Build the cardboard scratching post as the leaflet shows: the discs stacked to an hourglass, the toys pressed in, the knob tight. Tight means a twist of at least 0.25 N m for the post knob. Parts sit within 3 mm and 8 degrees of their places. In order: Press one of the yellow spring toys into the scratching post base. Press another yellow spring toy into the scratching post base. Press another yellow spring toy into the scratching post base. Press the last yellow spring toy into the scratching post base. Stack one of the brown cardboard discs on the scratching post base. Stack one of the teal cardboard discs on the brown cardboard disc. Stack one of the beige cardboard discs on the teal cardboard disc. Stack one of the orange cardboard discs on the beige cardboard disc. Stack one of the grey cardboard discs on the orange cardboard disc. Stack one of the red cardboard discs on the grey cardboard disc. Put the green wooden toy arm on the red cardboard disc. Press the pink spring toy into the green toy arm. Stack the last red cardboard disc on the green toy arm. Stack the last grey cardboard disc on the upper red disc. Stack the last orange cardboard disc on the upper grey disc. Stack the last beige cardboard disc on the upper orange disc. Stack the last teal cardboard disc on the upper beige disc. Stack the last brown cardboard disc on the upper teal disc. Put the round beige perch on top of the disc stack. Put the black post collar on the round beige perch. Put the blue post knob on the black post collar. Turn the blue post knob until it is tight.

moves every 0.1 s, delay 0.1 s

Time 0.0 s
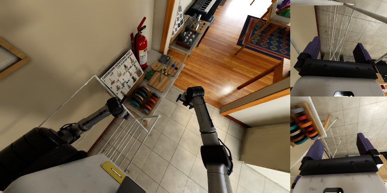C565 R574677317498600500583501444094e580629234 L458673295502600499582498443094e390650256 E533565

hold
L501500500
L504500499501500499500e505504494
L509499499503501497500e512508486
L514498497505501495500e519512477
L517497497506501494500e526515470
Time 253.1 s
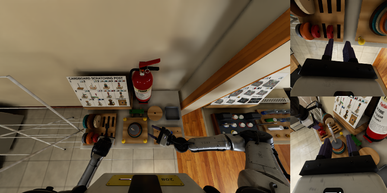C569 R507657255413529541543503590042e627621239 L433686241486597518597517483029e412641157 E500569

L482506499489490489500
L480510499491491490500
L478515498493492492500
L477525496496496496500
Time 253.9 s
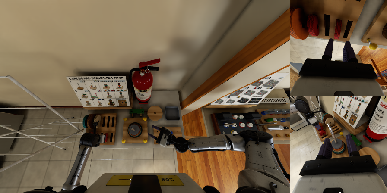C569 R507657255413529541543503590042e627621239 L416705240503600500600497498029e409642161 E500569

hold
hold
hold
hold
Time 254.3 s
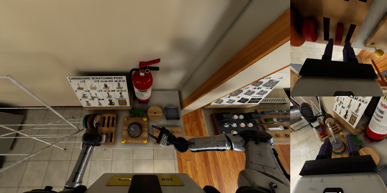C569 R507657255413529541543503590042e627621239 L416709240503600500600497498029e409642162 E500569

L500505502
L499509504500500501500
L500513503
L501515501
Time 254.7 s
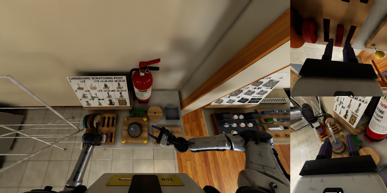C569 R507657255413529541543503590042e627621239 L416712241502600500600498498029e410643163 E500569

L501516500
L500515500
L500510500
hold
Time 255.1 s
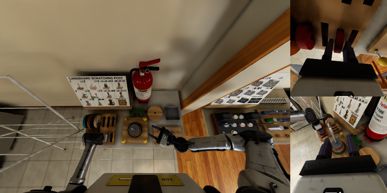C569 R507657255413529541543503590042e627621239 L416719241502600500600498498029e411645165 E500569

hold
hold
L500500500500500500495
hold
L500500500500500500495
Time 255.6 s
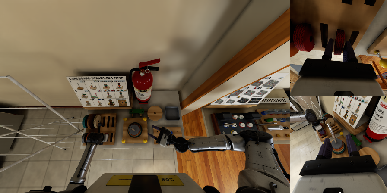C569 R507657255413529541543503590042e627621239 L416719241502600500600498498028e411645165 E500569

L500500500500499500495
L500500500500499500495
L500500500500500500495
L500500500500501500495
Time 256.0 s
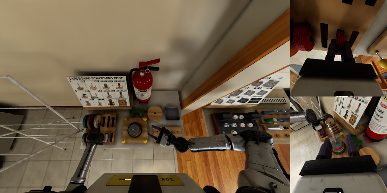C569 R507657255413529541543503590042e627621239 L416719241502600500600498499018e411645165 E500569

hold
L500500500500500500495
L500499500500500500495
L500499500500500500504
L500500500
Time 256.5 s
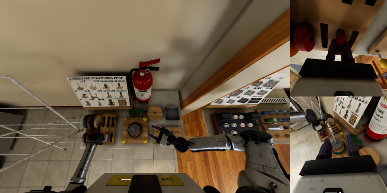C569 R507657255413529541543503590042e627621239 L416719241502600500600498498018e411645165 E500569

hold
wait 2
L500494500
L500487500
L500480500
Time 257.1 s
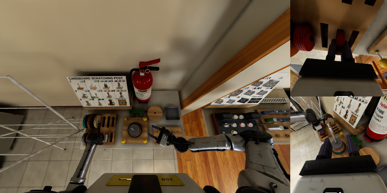C569 R507657255413529541543503590042e627621239 L416717241502600500600498498017e410644164 E500569

L500475499
L499472499
L499473501500500501500
L502474503504504505500
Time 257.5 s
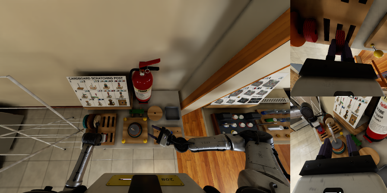C569 R507657255413529541543503590042e627621239 L416706241502600500600498498017e408642162 E500569

L507474504508508509500
L510476506510510511500
L512478509510511512500
L513478513511511512500
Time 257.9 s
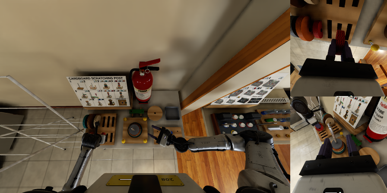C569 R507657255413529541543503590042e627621239 L419695243489599512598512487017e407640159 E500569

L515479513511510512500
L516480513510510512500
L517481513510511511500
L516482513510511511500
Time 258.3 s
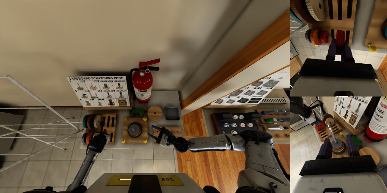C569 R507657255413529541543503590042e627621239 L426686248475592530591533476017e409641159 E500569

L516482512510510512500
L517482511511510512500
L517483511511510511500
L517484510510511512500
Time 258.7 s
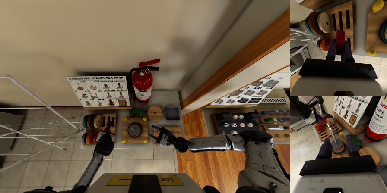C569 R507657255413529541543503590042e627621239 L434679253466581548580552469017e412642159 E500569

L517484509510511512500
L517484507510511511500
L516484506510510511500
L516484505511510512500
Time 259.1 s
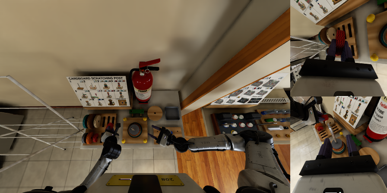C569 R507657255413529541543503590042e627621239 L441672256462566564564569466017e413643159 E500569

L516485505511511512500
L516486504510511512500
L516486503510510512500
L516487502510510511500
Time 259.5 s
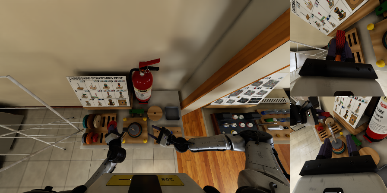C569 R507657255413529541543503590042e627621239 L449665258463546581542586470017e413643160 E500569

L516487500510511511500
L516487500511511512500
L516488499511511512500
L516488498510511512500
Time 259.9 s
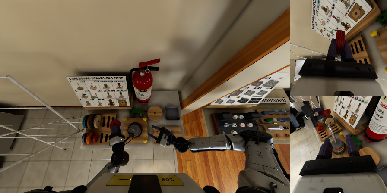C569 R507657255413529541543503590042e627621239 L455660258469529591525594478017e410642161 E500569

L515488497510511511500
L515490496510510511500e488499509
L517491495510510511500
L523490493509508509500
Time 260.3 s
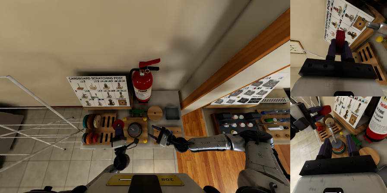C569 R507657255413529541543503590042e627621239 L462656256481511598505599490017e406642164 E500569

L530492490506506506500
L536500491503503503500
L537507495
L524510498
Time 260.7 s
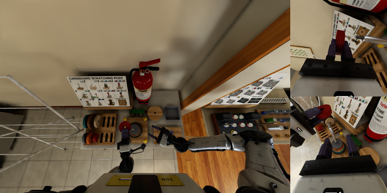C569 R507657255413529541543503590042e627621239 L475655252487502599497600498017e415646163 E500569

L509509499
L499506500
hold
hold
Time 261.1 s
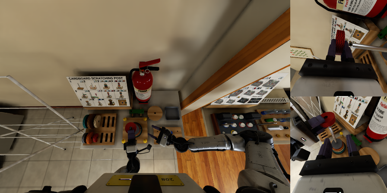C569 R507657255413529541543503590042e627621239 L479658252487502599497600497017e417646164 E500569

hold
hold
L500500500
L501502500
L501504500
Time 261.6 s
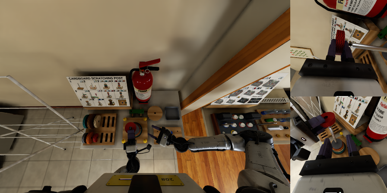C569 R507657255413529541543503590042e627621239 L479658252487502599497600497017e417646164 E500569

L501504499
L501505499
L501505500
L501505500
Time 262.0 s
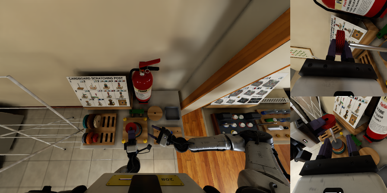C569 R507657255413529541543503590042e627621239 L480660252487502599497600497017e418647164 E500569

L500506500
L500506500
L500506500
L500506500
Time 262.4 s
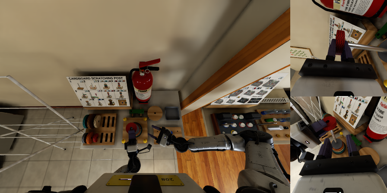C569 R507657255413529541543503590042e627621239 L480662252487502599497600497017e418647165 E500569

L500506500
L500506500
L500506500
L500505500
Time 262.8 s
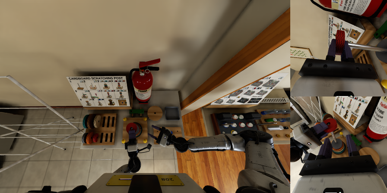C569 R507657255413529541543503590042e627621239 L480665252487502599497600497017e418647166 E500569

L500505500
L500507500
L500499500500500500500
hold
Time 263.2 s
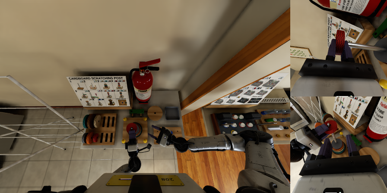C569 R507657255413529541543503590042e627621239 L480666252487502599497600498017e418648166 E500569

hold
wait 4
L500501501
L500503501
L500504501
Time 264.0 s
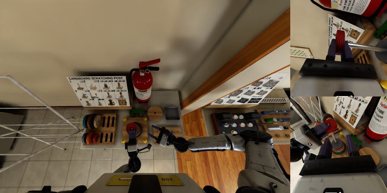C569 R507657255413529541543503590042e627621239 L480666252487501599497600498017e418648166 E500569

L500505501
L500505501
L500505501
L500505501
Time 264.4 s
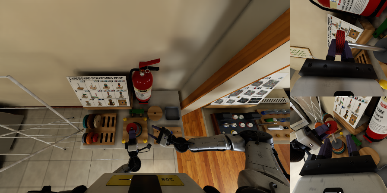C569 R507657255413529541543503590042e627621239 L480668252487502599497600498017e418648167 E500569

hold
hold
hold
L500504501
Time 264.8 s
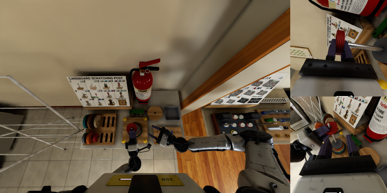C569 R507657255413529541543503590042e627621239 L480669252487502599497600498017e418648167 E500569

L500511501
L500516501
L500517501
L500517501
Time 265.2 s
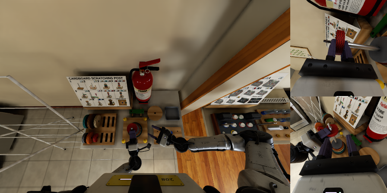C569 R507657255413529541543503590042e627621239 L480675252487501599497600498017e419649168 E500569

L501517501
L501517501
L500517501
L500517501
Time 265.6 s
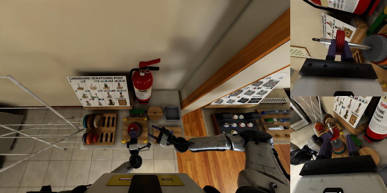C569 R507657255413529541543503590042e627621239 L480682252487501599497600498017e421650171 E500569

L500517501
L500517501
L500517501
L500517501
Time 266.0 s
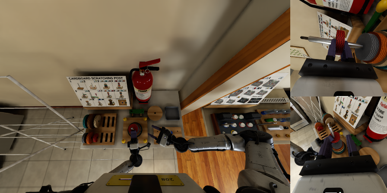C569 R507657255413529541543503590042e627621239 L480689252487501599497600498017e422652173 E500569

L500517501
L500517501
L500517501
L500512501
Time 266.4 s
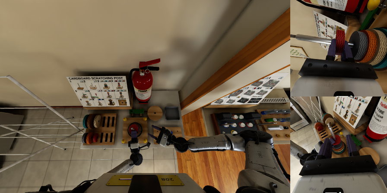C569 R507657255413529541543503590042e627621239 L480696252487501599497600498017e425653176 E500569

L500505501
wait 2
L500500501500500500515
L500500501500500500506
hold
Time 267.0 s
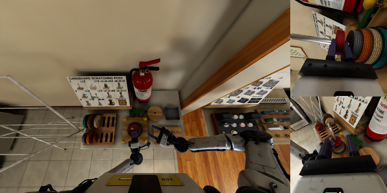C569 R507657255413529541543503590042e627621239 L480698252487502599497600498017e425653176 E500569

hold
L500500500
hold
L501500498
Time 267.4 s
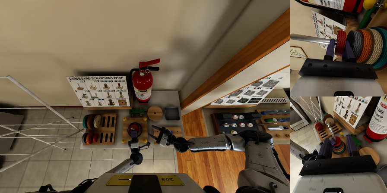C569 R507657255413529541543503590042e627621239 L480698252487502599497600498024e425653176 E500569

L501500494
L502500488
L503500486
L503499486
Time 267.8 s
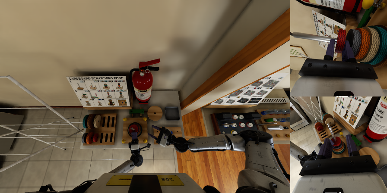C569 R507657255413529541543503590042e627621239 L480698248487502599497600498024e426653174 E500569

L502499487
L501499487
L501500492
hold
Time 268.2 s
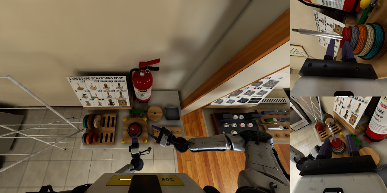C569 R507657255413529541543503590042e627621239 L481698243487502599497600498023e426652172 E500569

hold
hold
hold
R500500502
R499502506502502499500
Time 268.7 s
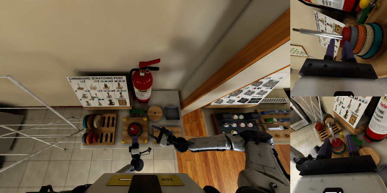C569 R507657255413529541543503590042e627621239 L481698243487502599497600498023e426652172 E500569

R497504511504504497500e494506500
R495505516505505495500e492510500
R495506522505506493500e490512500
R495509526506508491500e488514500
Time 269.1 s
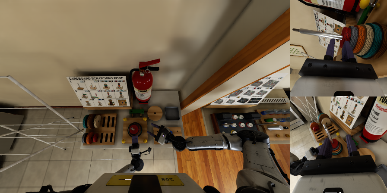C569 R505659260417531547548495587042e624625239 L481698243487502599497600498023e426652172 E500569

R495511529507509489500e484515499
R496514531506509487500e482518498
R497516533504510484500e481520497
R498518532502510482500e478521496
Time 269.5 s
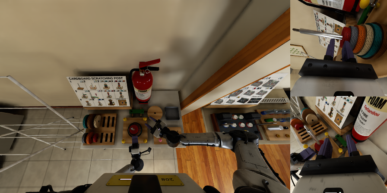C569 R503665274430539560557479580042e616632239 L481698243487502599497600498023e426652172 E500569

R499520529500508481500e476520494
R501522525497506479500e476521493
R502524520493504478500e474521492 L500500500
R502525514490501479500e474520490
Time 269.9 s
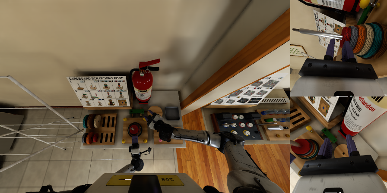C569 R503676287454561565555462574042e606641236 L481698243487502599497600498023e426652172 E500569

R501525508487498481500e473519488
R501524502485495483500e474518488
R500522496483493485500e474516488
R498520491483490489500e475514487
